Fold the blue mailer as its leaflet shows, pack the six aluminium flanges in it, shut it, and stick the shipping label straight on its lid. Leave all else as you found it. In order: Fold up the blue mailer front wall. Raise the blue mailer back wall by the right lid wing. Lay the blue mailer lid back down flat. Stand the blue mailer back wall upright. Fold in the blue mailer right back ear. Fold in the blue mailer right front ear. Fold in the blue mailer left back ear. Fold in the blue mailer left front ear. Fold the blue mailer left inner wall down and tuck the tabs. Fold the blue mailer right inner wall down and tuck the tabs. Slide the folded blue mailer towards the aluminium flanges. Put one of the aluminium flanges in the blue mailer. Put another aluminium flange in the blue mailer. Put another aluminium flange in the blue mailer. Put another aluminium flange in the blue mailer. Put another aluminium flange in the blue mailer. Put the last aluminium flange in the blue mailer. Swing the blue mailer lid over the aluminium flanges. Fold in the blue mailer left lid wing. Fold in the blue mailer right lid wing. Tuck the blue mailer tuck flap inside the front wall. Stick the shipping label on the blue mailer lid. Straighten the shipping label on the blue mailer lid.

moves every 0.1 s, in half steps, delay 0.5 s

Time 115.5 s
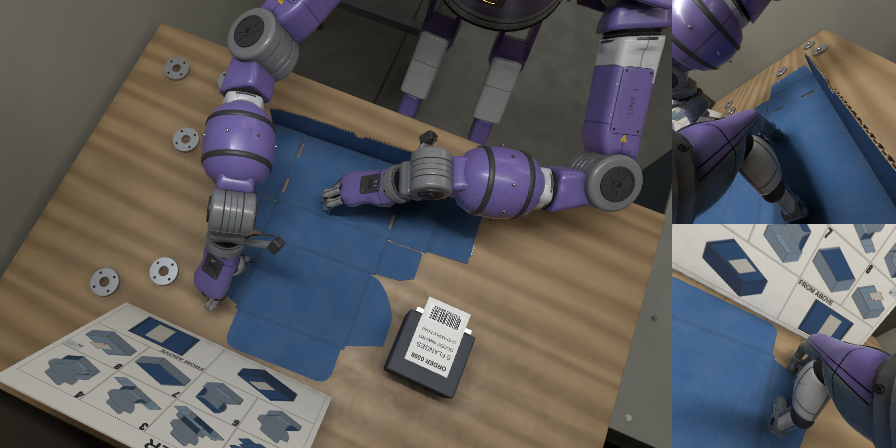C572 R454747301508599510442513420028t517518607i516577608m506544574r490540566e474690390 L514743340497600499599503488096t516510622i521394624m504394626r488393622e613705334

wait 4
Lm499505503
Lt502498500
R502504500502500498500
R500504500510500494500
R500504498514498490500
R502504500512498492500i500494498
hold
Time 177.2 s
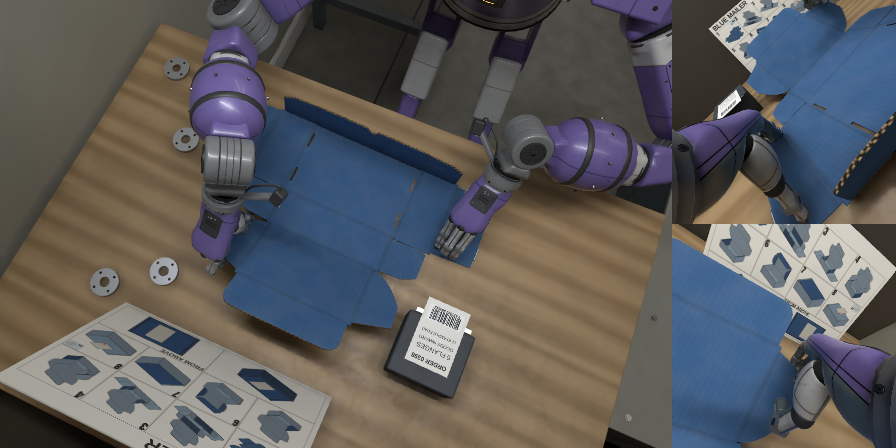C572 R459724314509599513446516418028t516518607i516577608m506544574r490540566e465688401 L562743328501600498562501578096t515512623i521394624m504393625r488393622e652706344

R512476530498492502500 L502514502
R514478532498490502500
R512480532498488502500
R512482532498488500500m500499500
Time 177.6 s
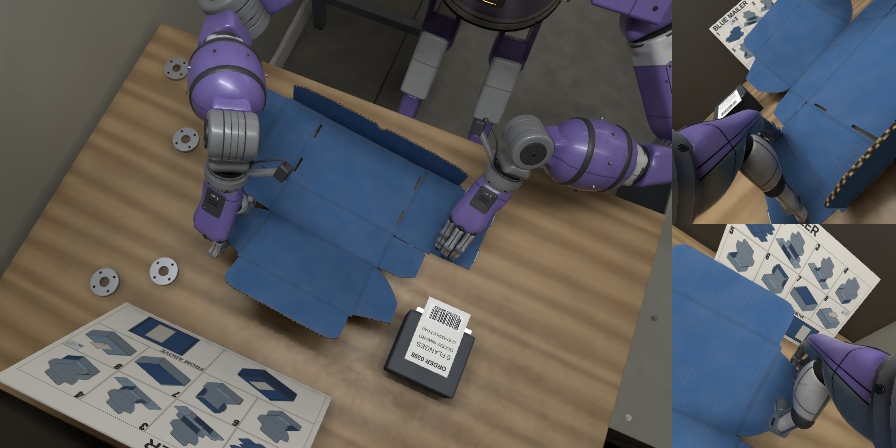C572 R461718320507599512448514416028t516518607i516577608m506544574r490540566e462687406 L562743327501600498562501578096t515512623i521394624m504393625r488393622e652706344

R512484528498490500500
R510488526498492500500
R508492520498494500500 Lm501504502
R506494516i500498500 L502516502
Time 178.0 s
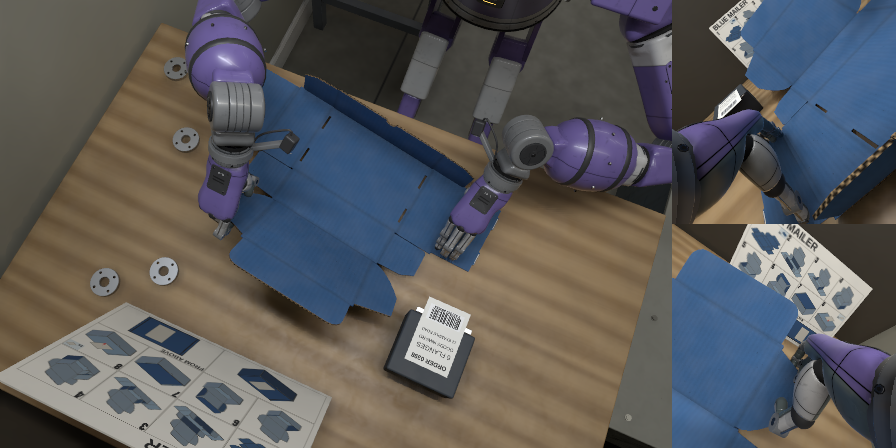C572 R463713327505599510453511412028t516518607i516577608m506544574r490540566e458685413 L562743327501600498562501578096t515512623i521394624m503393625r488393622e652706344

R502496508500498500500
Ri500497499 L502514502m501505502
Rm500501500 Lm501505502
hold
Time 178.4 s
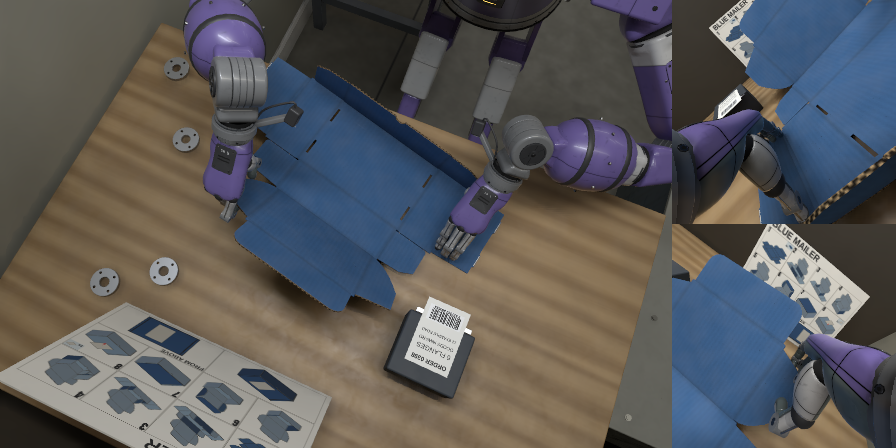C572 R465709333504600508459509409027t516518607i516577608m506543574r490540566e456684420 L562743327501600498562501579096t515512623i521394624m503393625r488393622e652706344

R500502498
R498502492
R496506484502504500500m500500501 Lm502506502
R494510476502506500500i500499500
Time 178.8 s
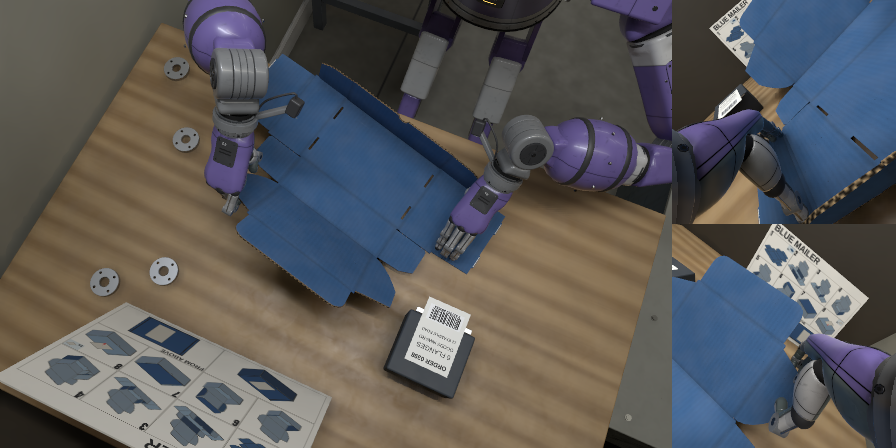C572 R466709335504600508460509409027t516518607i516576608m506543574r490540566e455683422 L562743327501600497562501579096t515512623i521394624m504393625r488393622e652706344

R494512472502508498500
R492514470502508498500
R490518470502508500500
R492520472502508500500
R492520472502508498500
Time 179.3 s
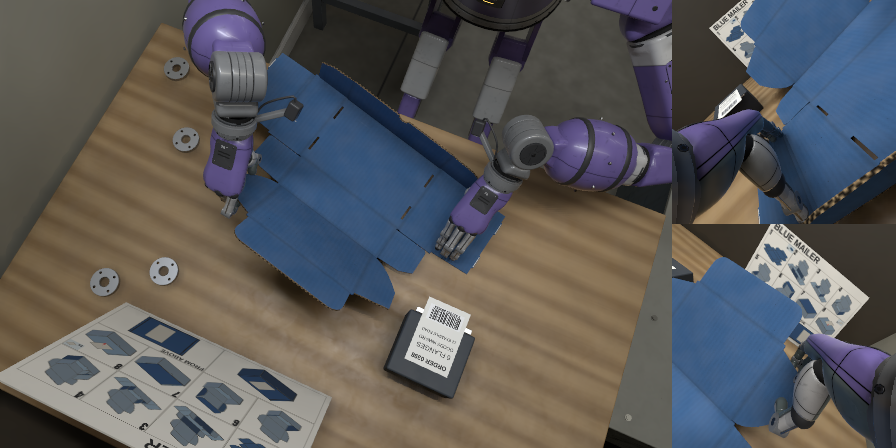C572 R465709333504600509459510409027t516518607i516576607m506544574r490540566e456683420 L562743327501600497562501579096t515512623i521394624m504393625r488393622e652706344

R490518472502508498500i500500499 Lm501506502
R490520472502508500500
R490522474502506500500i500501500 Lm501507502
R492522476502504500500 L502516504
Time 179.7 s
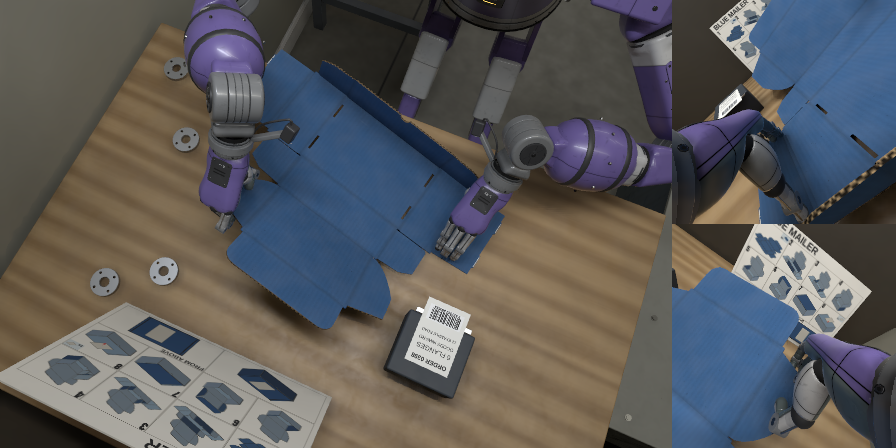C572 R463712328506599510454512412027t516518607i516576608m506544574r490540566e458685414 L562743327501600497562501579096t515512623i521394624m504393625r488393622e652706344

R490522478502504500500
R490524478502504500500
R492526478502504498500
R492526478
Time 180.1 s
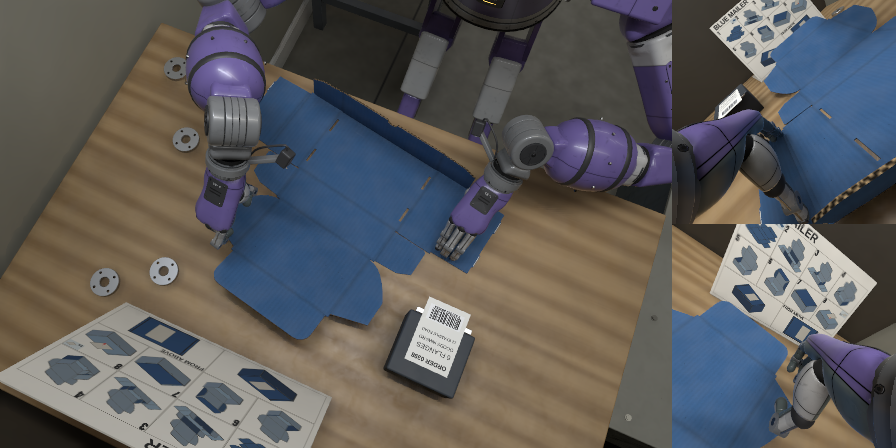C572 R462716322507599512449514415027t516518607i516575607m506544575r490540566e460686409 L562743327501600497562501579096t515512623i521394624m504393625r488393622e652706344

R492528478500502500500 Lm500507501
R492528480502504500500
R494528482
R494528482 L502514504m501508502
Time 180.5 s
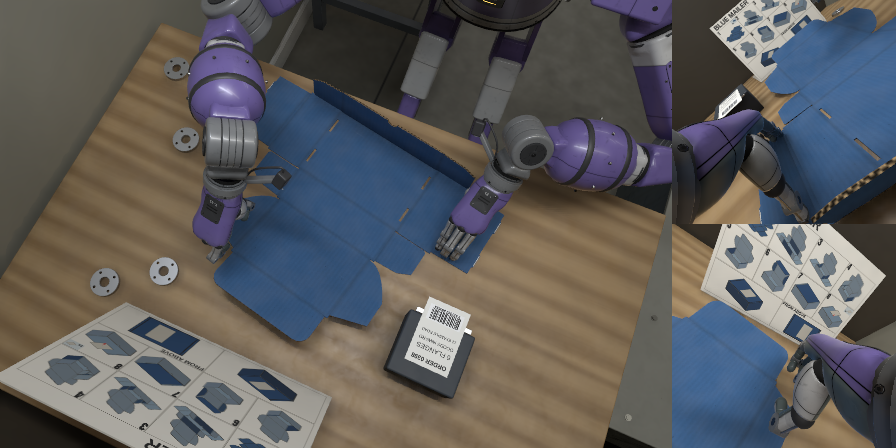C572 R460721317508599513447516417027t516518607i516576607m506544575r490540566e463687404 L562743327501600497562501579096t515512623i521394624m504393625r488393622e652706344

R494530484
R494530486
R494528486
R496528486e506502492 Lm501509503
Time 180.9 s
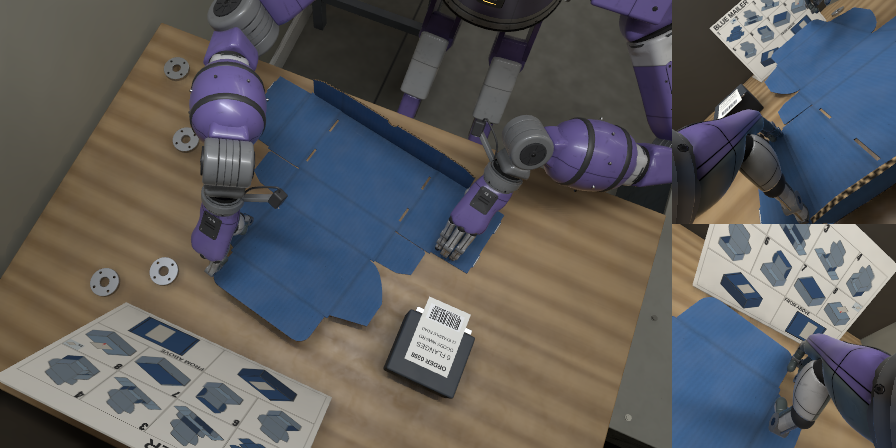C572 R458727313510598514445517418027t516518607i516576607m506544575r490540566e466689400 L562743327501600497562501579096t515512623i521394624m504393625r488393622e652706344

R496528490
R494524494 L502516504
R496520494i500501501
R498514494 L502516504
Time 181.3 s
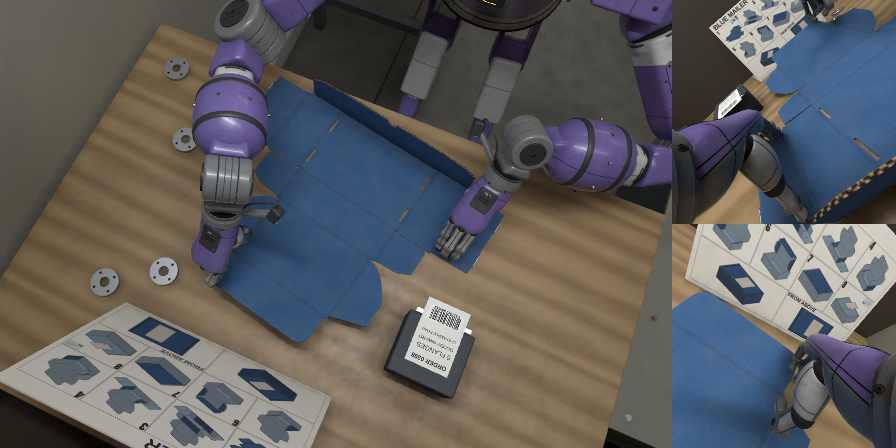C572 R457733309510598515444518419027t516518607i516576607m506544575r490540566e469691396 L562743327501600498562501579096t515512623i521394624m504393625r488393622e652706344

R498510496
hold
Lm500509502
R500500500
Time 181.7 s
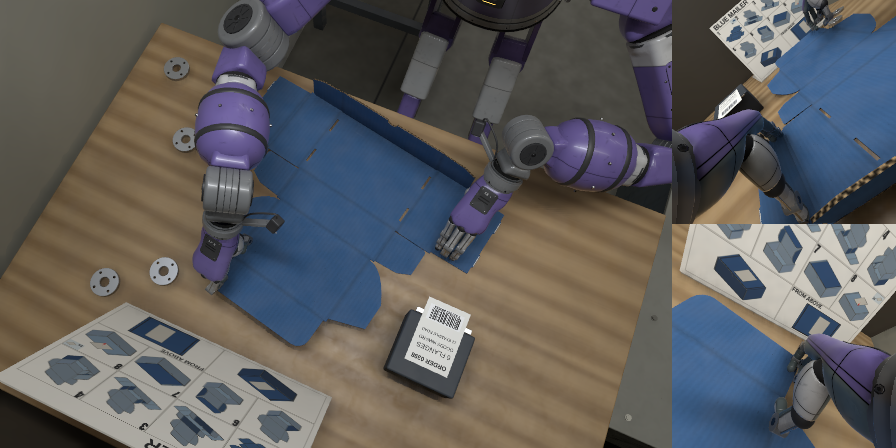C572 R456738307510598514444517419027t516518607i516576607m506544575r490540566e469691395 L562743327501600497562501579096t515512623i521394624m504393625r488393622e652706344

R500498500i499500500
R496486502
R492470502 Lm501510502
R490452504
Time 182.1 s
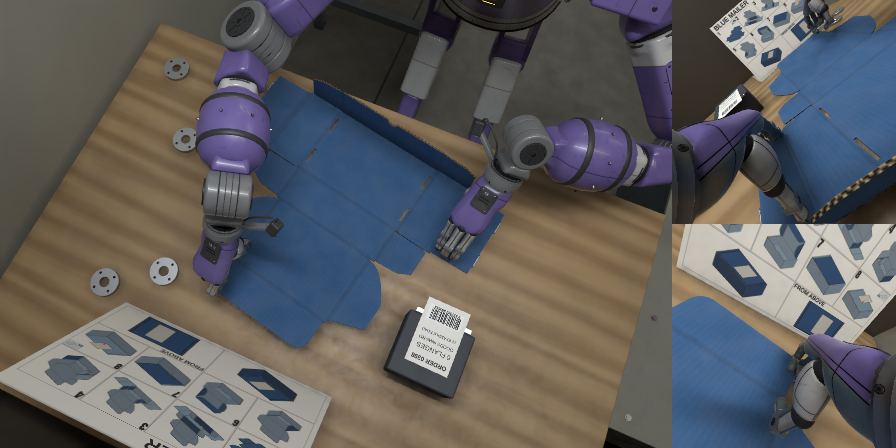C572 R456740307510598514444517419027t516518607i516577608m506544575r490540566e470692395 L562743327501600497562502579096t515512623i521394624m504393625r488393622e652707344

R490442504
R488440498i500500499
R488448494
R490462490
R492474490
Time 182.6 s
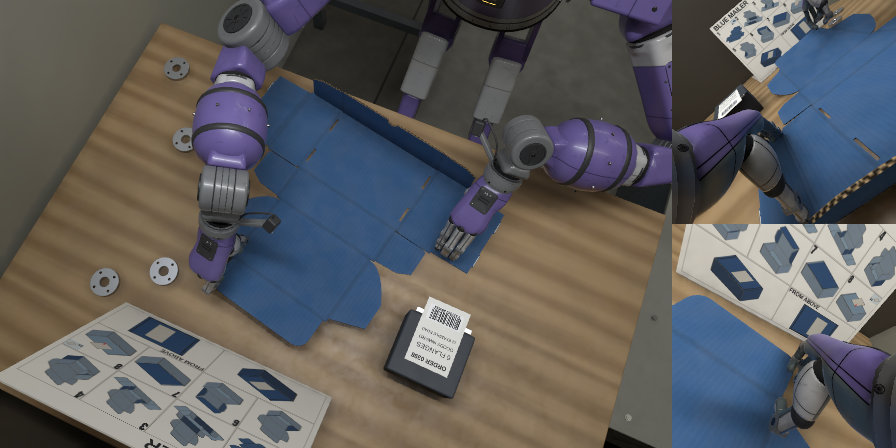C572 R455736307510599514444517419027t516518607i516577608m506544575r490540566e469690395 L562743327501600497562501579096t515512623i521394624m504393625r488393622e652707344

R496486492
hold
Lm501510503
hold
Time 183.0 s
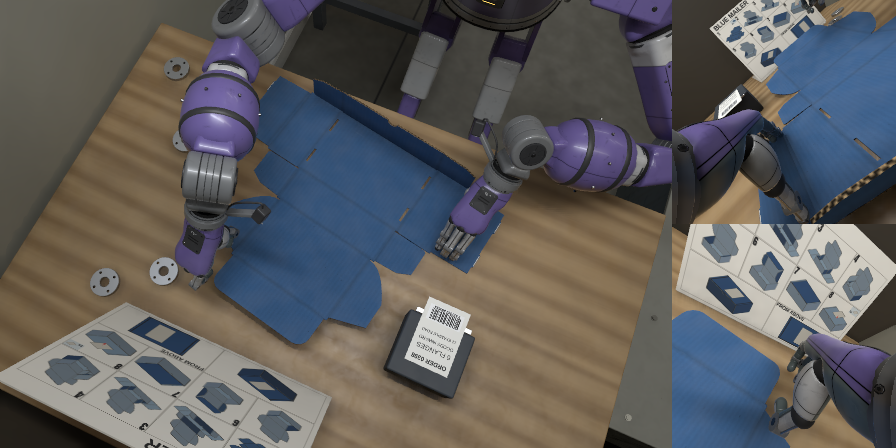C572 R452724307510599514444517419027t516518607i516577607m506544575r490540566e468685394 L562743327501600497562501579096t515513623i521394624m504393625r488393622e652707344

L502512504t500497501i500504501m501508501r500503500
L500502502508504494500t500494502i500506502m500503501r500505500
L498492500508508496500t500482504i500512503m500507501r500506500
L496484498506518498500t501470504i500518503m500511501
L492482496504528500500t501472503i500516502m500510500r500503500
L490486496504534500500t501480501i500511500m500507500
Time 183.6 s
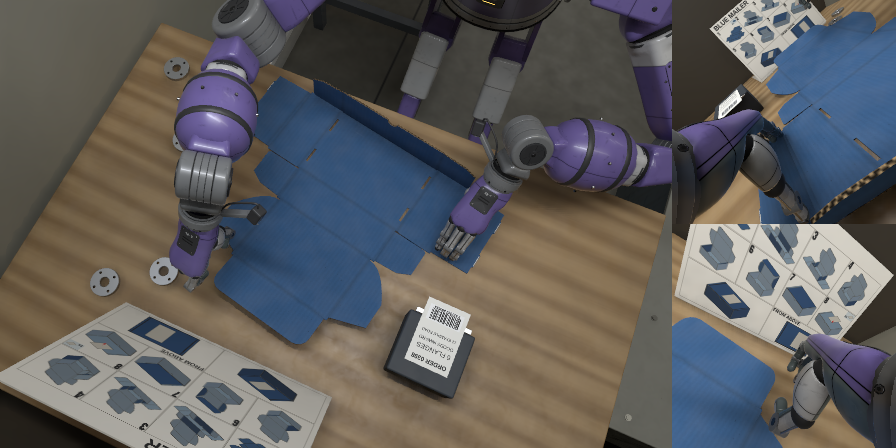C572 R452721306510598514444517419027t516518607i516577607m506544575r490540566e469683392 L562743327501600497562502579096t515512623i521394624m504393625r488393622e652706344

L490490496504534500500t499520497i500488497m500499499
L488492498504532502500t499523497i500486498m500499499r500502500
L488494500502532502500t499512498i500493499m500502499r500504500
L488498502502532502500t500507498i500499499m500501500
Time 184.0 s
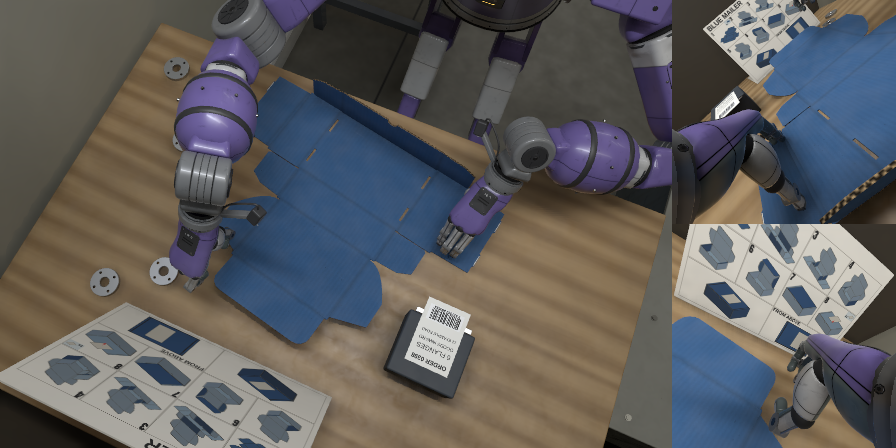C572 R452721306510598514444517419027t516518607i516577607m506544575r490540566e469683392 L562741327503600500569498572069t515490627i521411628m504402626r488399622e653704342

L486498502502534502500t500502500i500500499m500501500r500502500
L486500504502534502500t500496500i500503500m500501500e494486490
L484498508502534500500t500503499i500498500m500497500r500498500
L480500516502532500500
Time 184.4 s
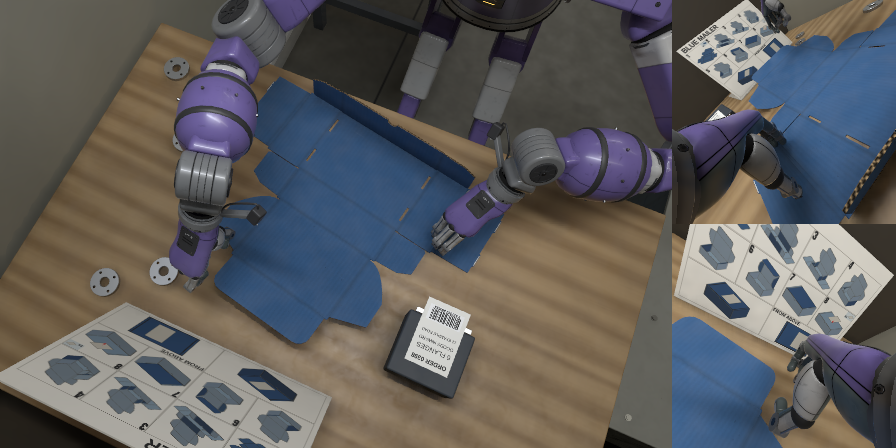C572 R452721306510598514444517419027t516518607i516577607m506544575r490540566e469683392 L559739327502600502583497556076t515496627i521406626m504404626r488401622e653701341

L474500522502532502500t500508499i500495500m500495500r500497500
L472500530502532502500
L472500534500532500500t500503500i500497500m500497500r500497500
L468500540500534500500
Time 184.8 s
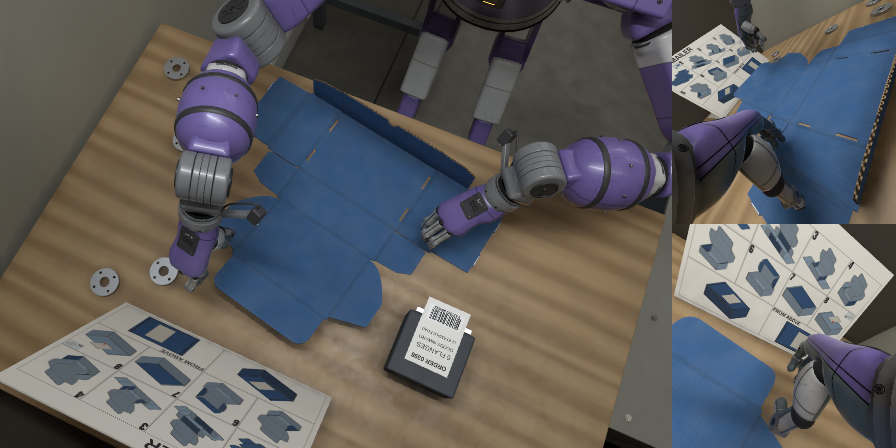C572 R452721306510598514444517419027t516518607i516577607m506544575r490540566e469683392 L556738327502600502594498534079t515500626i521405626m504406625r488404622e653699339

L466500542502534502500t500503500i500497500m500497500r500497500
L464500544502532502500
L462500546500532502500t500503500i500497500m500497500r500497500
L458504550502534502500m500497500r500497500
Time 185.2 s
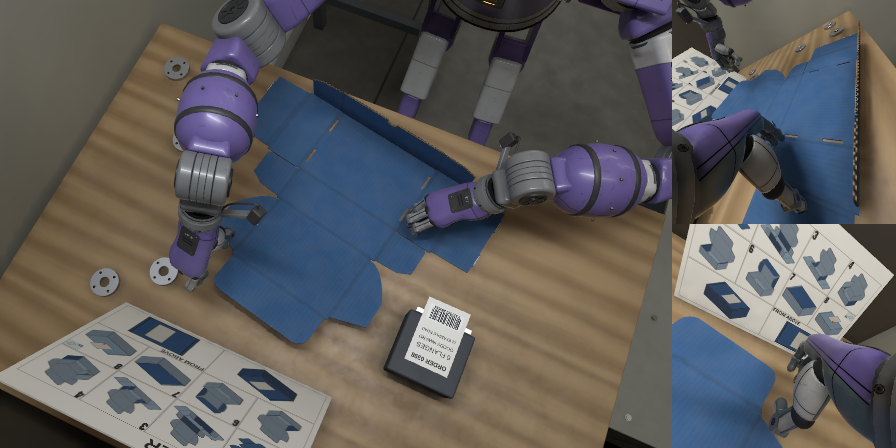C572 R452721306510598514444517419027t516518607i516577607m506544575r490540566e469683392 L551738332502600503599498510088t515505625i521402626m504402625r488402622e648699337

L456510552502532504500t500502499i500498499m500497500r500497500
L456514550502528506500t500502500i500497499m500497500r500497500
L462518544502522504500t500502500
L470516534502518502500m500498500
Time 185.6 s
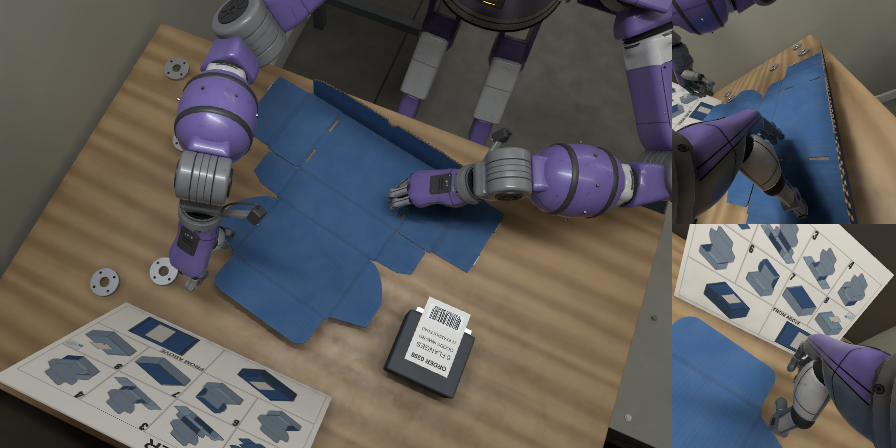C572 R452721306510598514444517419027t516518607i516577607m506544575r490540566e469683392 L544738340502600503599498485095t515508624i521398626m504399625r488398622e640700335

L476512524502514502500i500498499
L488508512
L496504504
R500500500 Li500497499e502494498
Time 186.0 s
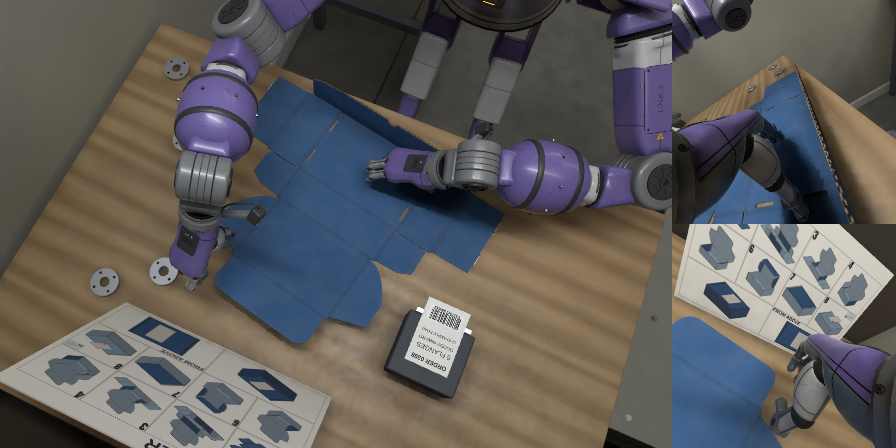C572 R452721306510598514444517419027t516518607i516577607m506544575r490540566e469683392 L535740351500600504593501462096t515510623i521399626m504395625r487395622e629704334

hold
Lt501500500
hold
L500502500
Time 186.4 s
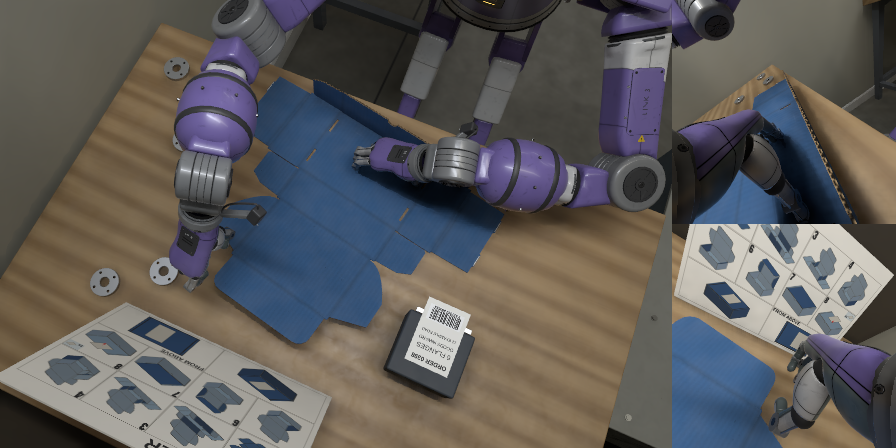C572 R451721306510598514444517419027t516518607i516577607m506544575r490540566e469683392 L530743357499600505588503453096t515512623i521397625m504394626r487393622e623706334

L500504500
L500508500
L500508500
hold
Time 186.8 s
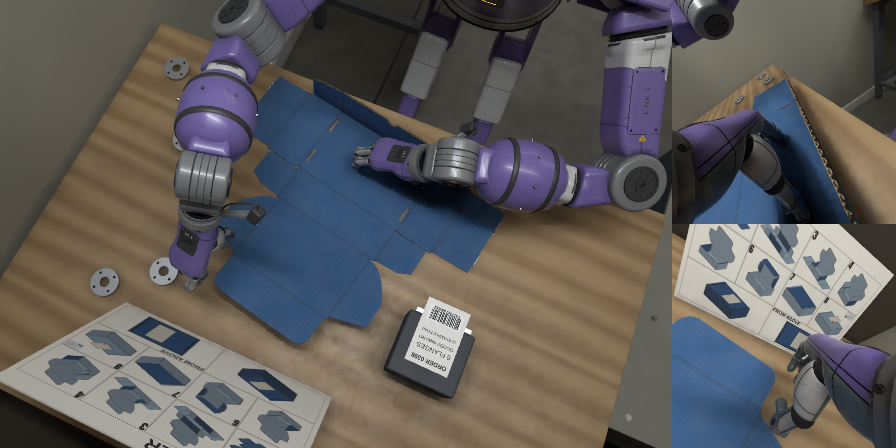C572 R451721306510598514444517419027t516518607i516577607m506544575r490540566e469683392 L530743357499600505588503453096t515512623i521396625m504394625r487393622e623705334

Lt500499500
hold
hold
hold
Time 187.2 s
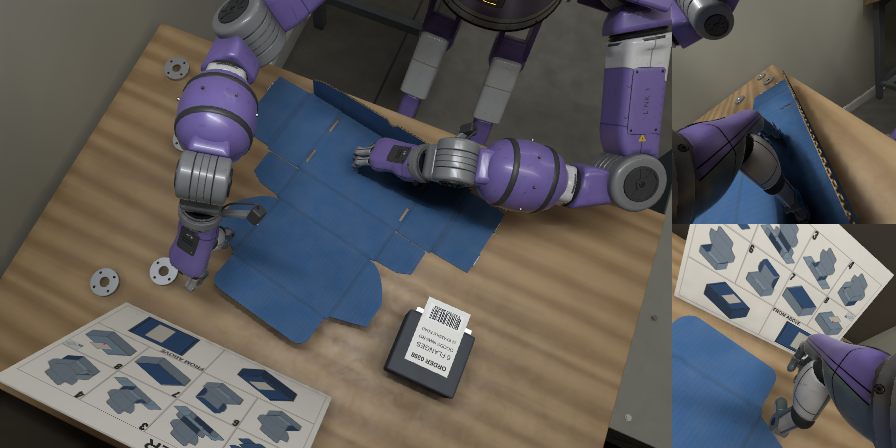C572 R452721306510598514444517419027t516518607i516577607m506544575r490540566e469683392 L530743357499600505588504453096t515513623i521396625m504394625r487393622e623705334

hold
Lt500499500
Lt499500500
Lt499501499
Lt499503498
Lt499503498
L500506498
L496506498498496498500t500502499
L492506496498494498500t501498502m500499500
L490506494500492498500t501497503
L490506494500492498500
L488506494500492498500t500496502
